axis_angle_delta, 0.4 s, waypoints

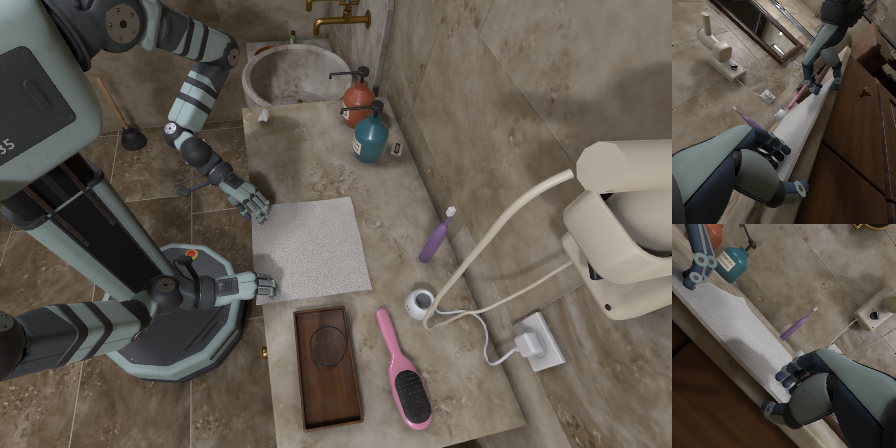R 448 92 4, 28 38 -88, 63 62 47, 30, tips 13 19 104, 18 61 106, 4 62 105, -10 60 102. L 312 228 2, 47 -3 -88, -88 -3 -47, 38, tips 13 -15 104, 18 -66 105, 3 -67 105, -10 -63 102. Camera 698 -87 737, -24 48 -84, 84 54 7

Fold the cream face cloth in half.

right position: -0.4 -0.4 -0.1; rotation: -0.73 0.68 0.07 0.5; gripper: 1.7; thumb: -0.1 0.6 0.0; index: 0.0 -0.8 -0.1; middle: 0.0 -0.6 0.0; ring: 0.0 -0.7 0.0
left position: -0.2 -0.7 0.1; rotation: -0.07 0.97 -0.25 0.5; gripper: 2.4; thumb: 0.0 -0.6 0.0; index: 0.0 0.8 0.0; middle: 0.0 1.2 0.0; ring: 0.0 0.7 0.0
